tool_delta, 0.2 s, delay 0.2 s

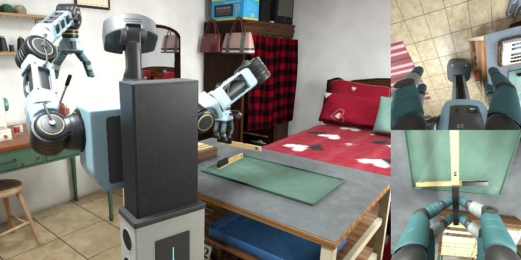R 133 395 1539, 1 100 0, -60 0 -80, 5, tips 19 -11 130, 19 11 131, -19 11 130, -19 -11 131. L -464 91 1314, 0 100 0, 83 0 56, 112, tips 19 66 131, 19 -66 131, -19 -66 131, -19 66 131. Base. Camera 520, 0 23 97, 100 0 0

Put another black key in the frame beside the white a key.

R456524499500499460495t500510496i500482491m500482491r500518491 L500500500 B500500500
